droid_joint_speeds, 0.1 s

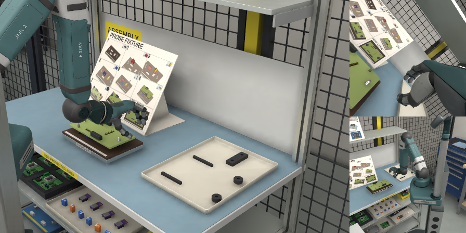R joints 48 37 145 -68 -7, 375 -337 967, 28 -41 -87, 65 -59 48, 42, tips 15 19 124, 24 75 125, 6 76 125. Torso joints 718. Base. Camera -906 -447 1608, 91 -1 -42, 0 -100 1

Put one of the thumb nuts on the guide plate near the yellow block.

[0.47, 0.16, -0.10, -0.30, -0.50, 0.62, -0.004, -0.073, 0.015, 0.004, 0.037, 0.004, 0.000, 0.028, 0.010, 0.000, 0.000, 0.000, 0.00]
